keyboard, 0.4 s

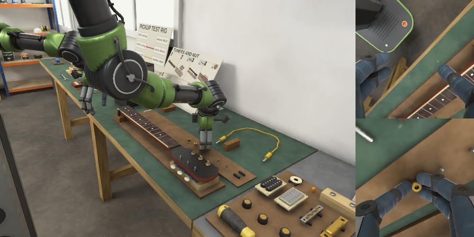R 104 482 808, 0 100 1, 9 1 -100, 7, tips 0 -12 145, 12 11 146, -12 12 147. L -293 355 872, 1 100 0, 34 0 94, 65, tips 0 42 145, 12 -41 147, -12 -41 147. Base. Camera 505, 1 42 91, 100 -2 0

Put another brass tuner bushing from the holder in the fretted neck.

R> r13 x7
